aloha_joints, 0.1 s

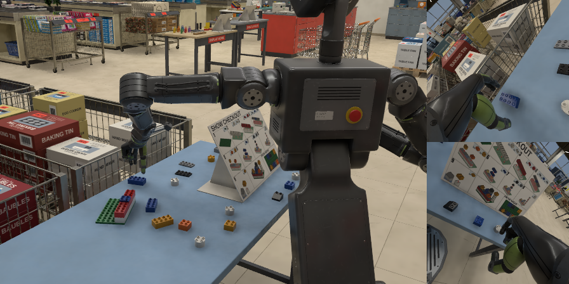R joints 1 40 -31 135 32 -72 6, 310 -118 99, 0 0 -100, 71 71 0, 26, tips 16 18 106, 16 76 108, 6 43 74, -10 40 67, -21 39 60. L joints 19 90 -56 96 41 -28 69, 390 562 82, 0 0 -100, -89 -45 0, 77, tips 15 -1 124, 24 -93 125, 7 -93 125, -10 -40 66, -22 -39 60. Torso joints 468. Base. Camera -1139 473 748, 93 -12 -35, -12 -99 2
[0.324, 1.575, -0.971, 1.674, 0.720, -0.497, 1.204, 0.80, 0.015, -0.001, 0.124, 0.024, -0.093, 0.125, 0.007, -0.093, 0.125, -0.010, -0.040, 0.066, -0.022, -0.039, 0.060, 0.013, 0.704, -0.547, 2.365, 0.563, -1.249, 0.111, 0.27, 0.016, 0.018, 0.106, 0.016, 0.076, 0.108, 0.006, 0.043, 0.074, -0.010, 0.040, 0.067, -0.021, 0.039, 0.060, 0.468, 0.000, 0.000, 0.000]

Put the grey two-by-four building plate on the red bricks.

[0.398, 1.453, -0.929, 1.626, 0.905, -0.504, 0.782, 0.81, 0.015, -0.001, 0.125, 0.024, -0.093, 0.125, 0.007, -0.092, 0.125, -0.010, -0.040, 0.066, -0.021, -0.039, 0.059, 0.013, 0.704, -0.548, 2.365, 0.563, -1.249, 0.111, 0.28, 0.017, 0.018, 0.106, 0.016, 0.076, 0.108, 0.006, 0.043, 0.074, -0.010, 0.040, 0.066, -0.022, 0.039, 0.059, 0.468, 0.000, 0.000, 0.000]
